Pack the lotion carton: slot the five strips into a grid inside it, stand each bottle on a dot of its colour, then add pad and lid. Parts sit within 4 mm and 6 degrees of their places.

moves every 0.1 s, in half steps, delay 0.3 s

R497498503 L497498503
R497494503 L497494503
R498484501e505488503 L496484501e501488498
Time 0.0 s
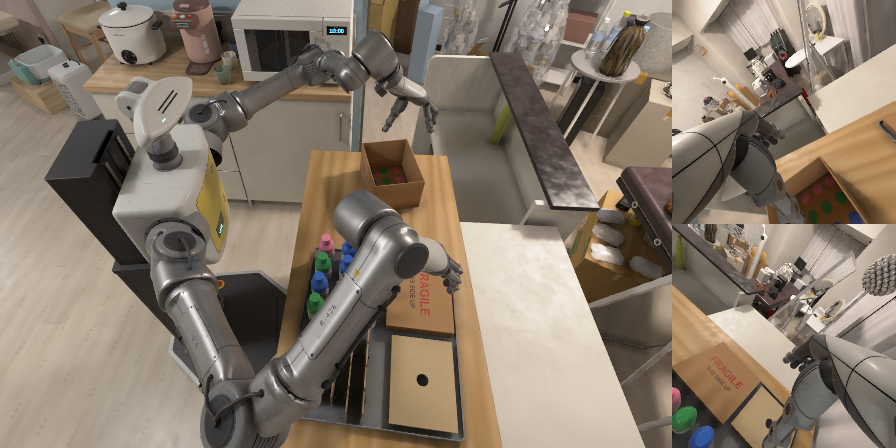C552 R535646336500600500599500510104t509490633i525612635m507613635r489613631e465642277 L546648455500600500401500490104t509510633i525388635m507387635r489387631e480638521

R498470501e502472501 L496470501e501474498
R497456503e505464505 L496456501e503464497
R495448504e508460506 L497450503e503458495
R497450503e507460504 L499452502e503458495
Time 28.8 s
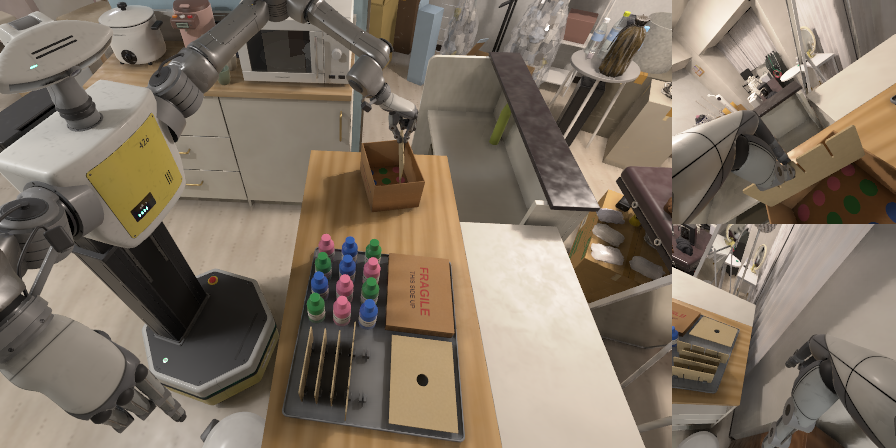C552 R439614279500600500588500452072t509490633i517608636m506547581r489543572e341594259 L549674475512599496401513503000t517458635i518443636m507453573r489456565e453591527

L496534499502480499500
L498520501502488499500
L496508501500494500500
L496502501
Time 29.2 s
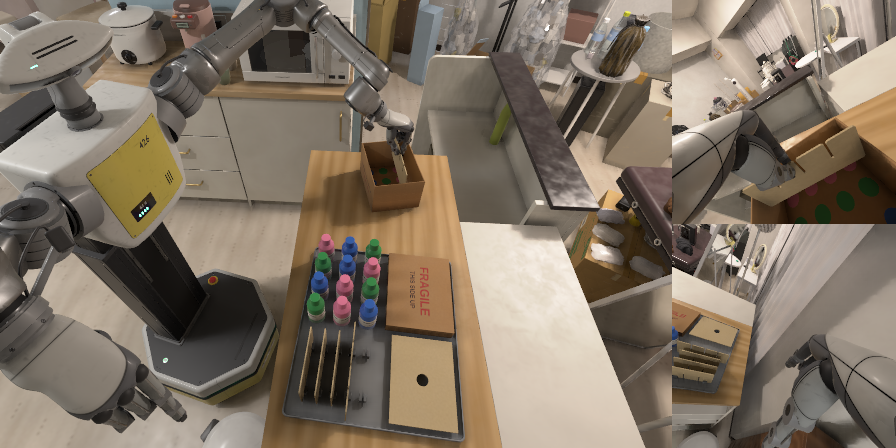C552 R439614279500600500588500452072t509490633i517608636m506547581r489543572e341594259 L548685475513599498402513485000t517458635i518443636m507453573r489456565e459593522

hold
hold
L498508501
L498520501
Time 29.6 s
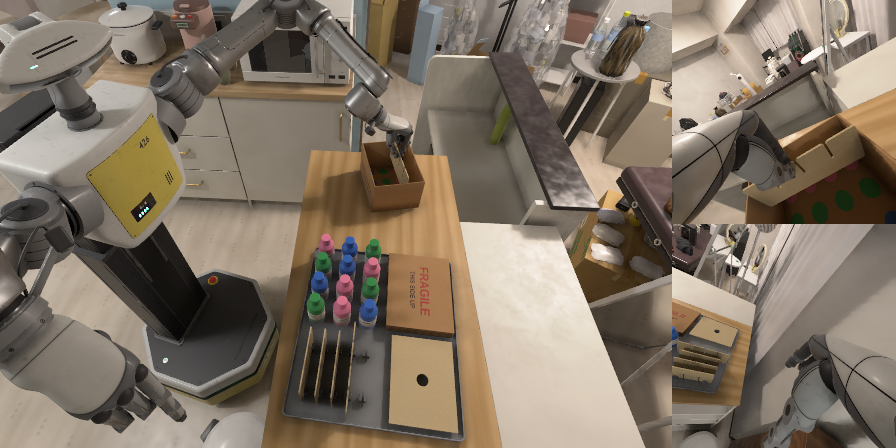C552 R439614279500600500588500452072t509490633i517608636m506547581r489543572e341594259 L548687475513599498403513481000t517458635i518443636m507453573r489456565e461593520

L498534501
L497546503499498498500
L497544503
L498534501
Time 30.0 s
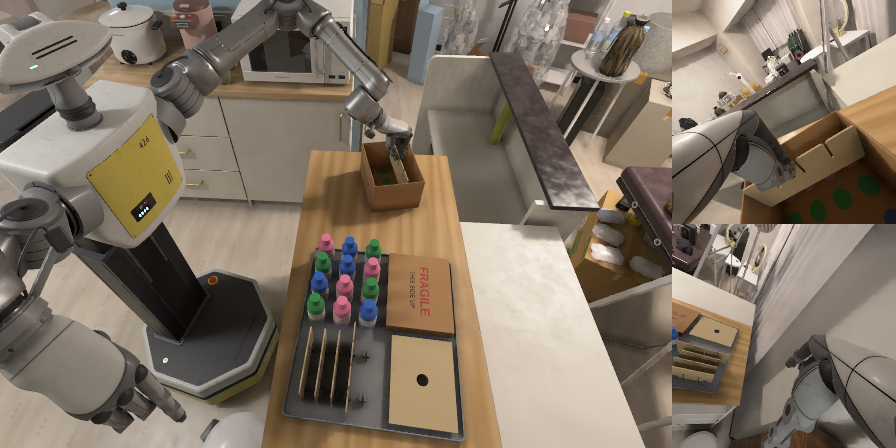C552 R439614279500600500588500452072t509490633i517608636m506547581r489543572e341594259 L548691475513599498403512481000t517458635i518443636m507453573r489456565e462594520

L498520499
L498510499t502496499i501504499
Lt501499500i500501500
Lt500501500i500499500
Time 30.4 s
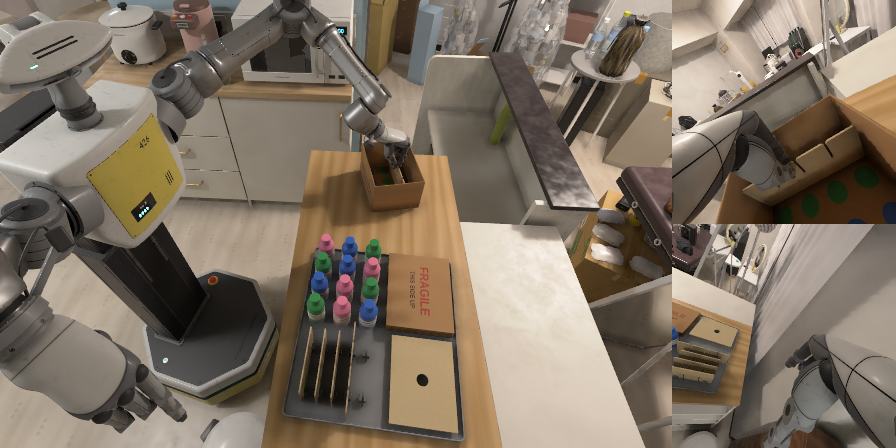C552 R439614279500600500588500452072t509490633i517608636m506547581r489543572e341594259 L548699475513599498403513480000t517458635i518443636m507453573r489456565e465599518

L499502502
L499502502t500501500
Li500497500
Lt500502499i499494500
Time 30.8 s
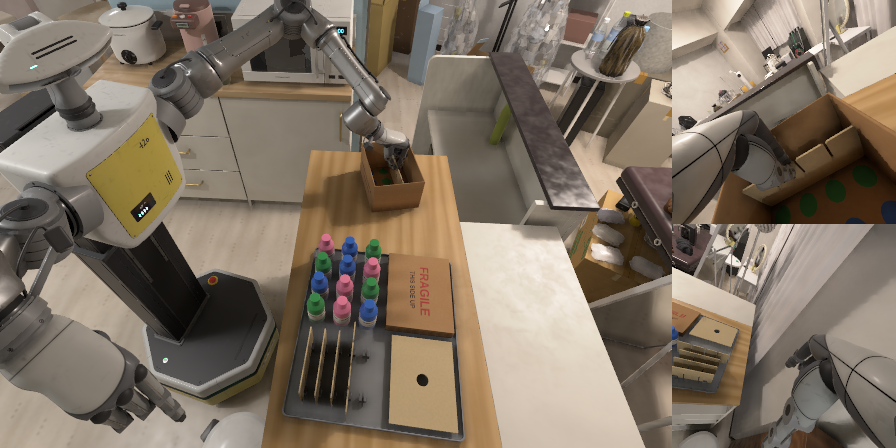C552 R439614279500600500588500452072t509490633i517608636m506547581r489543572e341594259 L547700475514599498403513480000t517460635i518443636m507453573r489456565e466599518

Lt500503499i499492500
Li499491499
Lt500501500i499494499m500500502r500500501
Lt500499501i499498500r500501504
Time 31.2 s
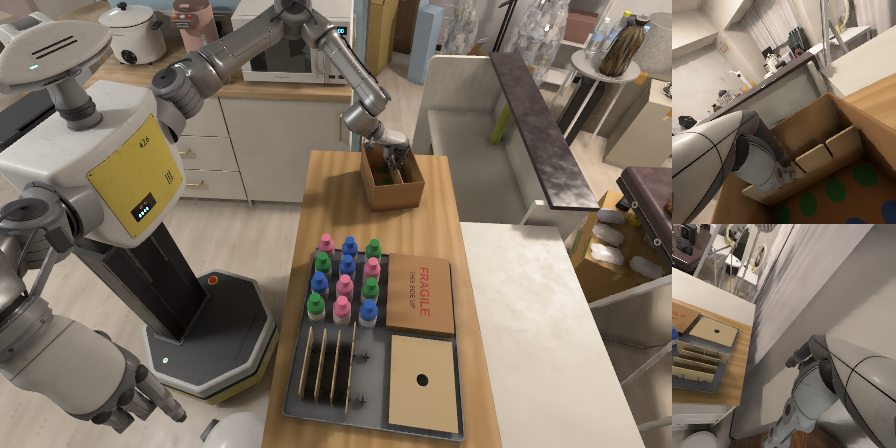C552 R439614279500600500588500452072t509490633i517608636m506547581r489543572e341594259 L548701475514599498403513480000t517462635i518444636m507453573r489456565e466600518

L498498501501500504500t501497501i500501501m500499504r500501505
L498498501500500506500i500502500m500500502r500501505
L500498500498500513500m500500502r500500503
L501498502497502518500m500500502e508492485
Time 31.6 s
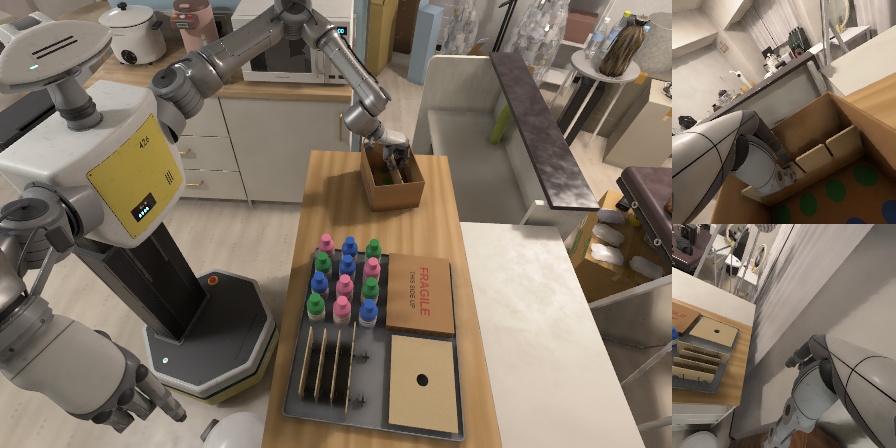C552 R439614279500600500588500452072t509490633i517608636m506547581r489543572e341594259 L548701475514599498403513480002t516463634i517436635m507453574r489456566e466600518

L502496501496502514500m500500502
L500496500496500509500m500500502
Lm500500502
L498498501
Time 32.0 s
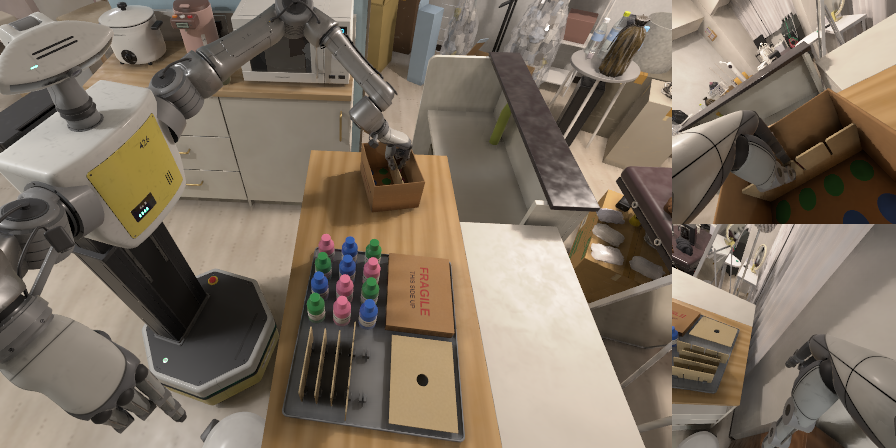C552 R439614279500600500588500452072t509490633i517608636m506547581r489543572e341594259 L548701475503600497402503481000t517461635i517438635m507453578r489457571e467598516

hold
L498498501
hold
hold
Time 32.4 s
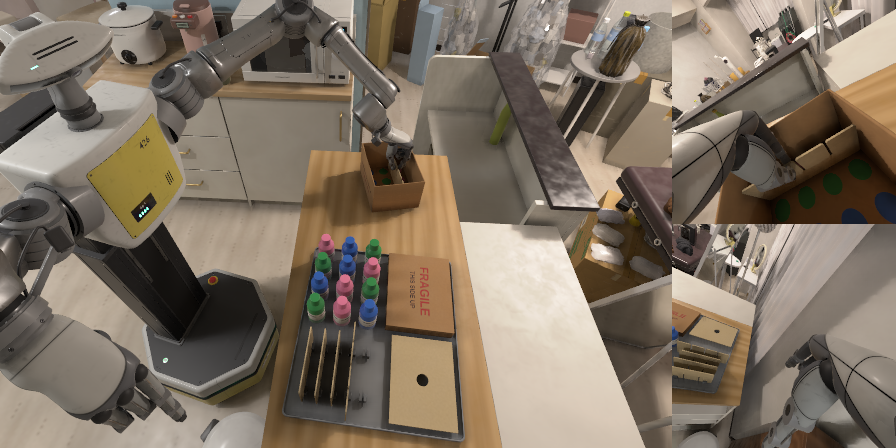C552 R439614279500600500588500452072t509490633i517608636m506547581r489543572e341594259 L548701475500600496402499481000t517461635i517438635m507453580r489457571e467598516

hold
hold
hold
hold
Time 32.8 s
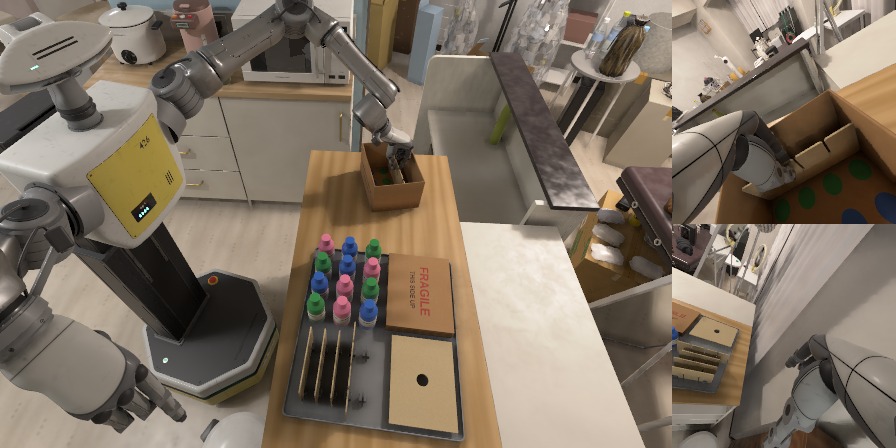C552 R439614279500600500588500452072t509490633i517608636m506547581r489543572e341594259 L548701475500600496402499481000t517461635i517438635m507452580r489457571e467598516

hold
hold
hold
hold
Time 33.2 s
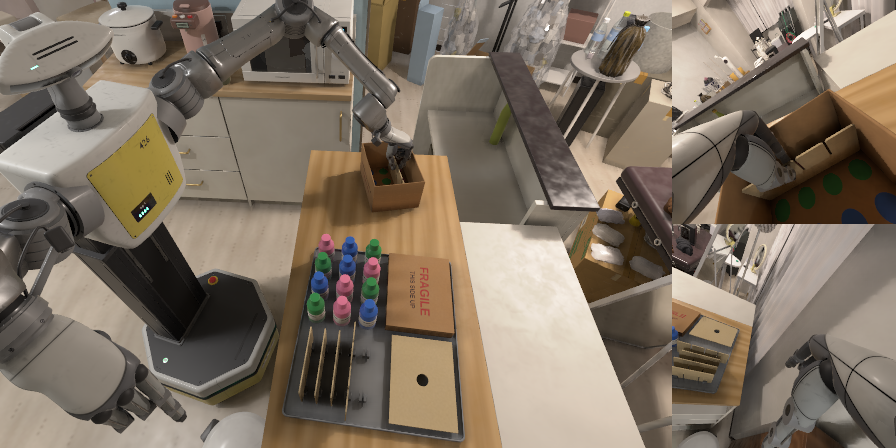C552 R439614279500600500588500452072t509490633i517608636m506547581r489543572e341594259 L548701475500600496402499481000t517461635i517438635m507452580r489457571e467598516

L498496501
L496492501
L496490501
L498490501
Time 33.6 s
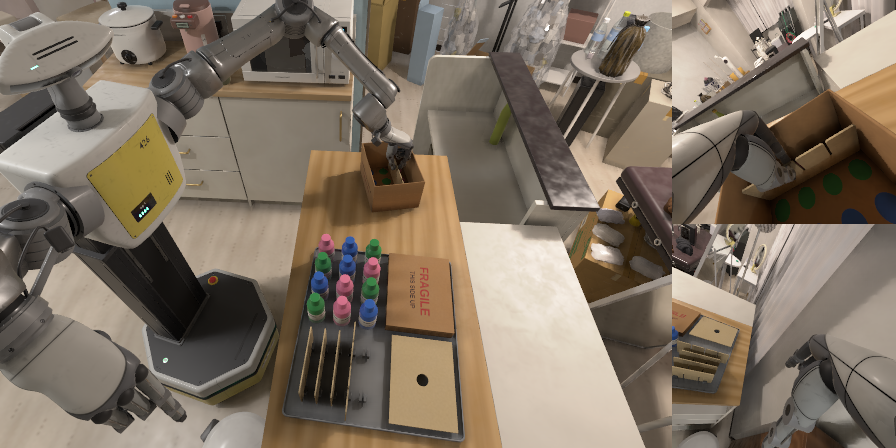C552 R439614279500600500588500452072t509490633i517608636m506547581r489543572e341594259 L548701475500600496402499481000t517461635i517438635m507452580r489457571e467598516

L498490501
L498490501
L498490501
L498492501
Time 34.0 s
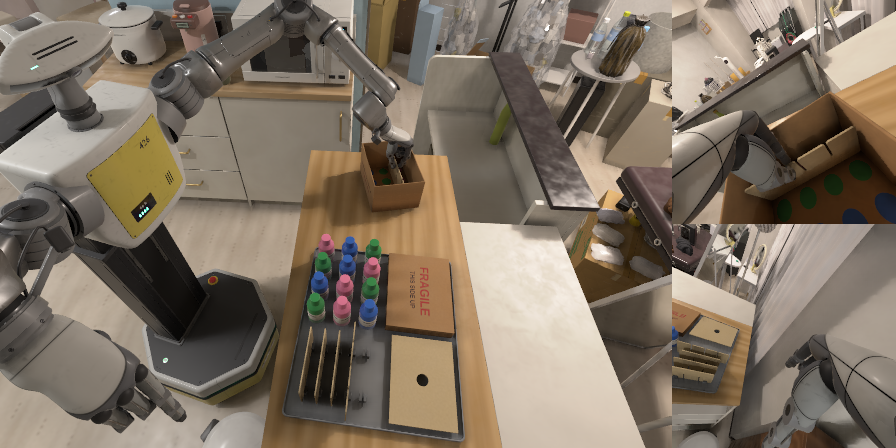C552 R439614279500600500588500452072t509490633i517608636m506547581r489543572e341594259 L547699475500600496402499481000t517461635i517438635m507452580r489457571e466598516

L498494501
hold
hold
hold
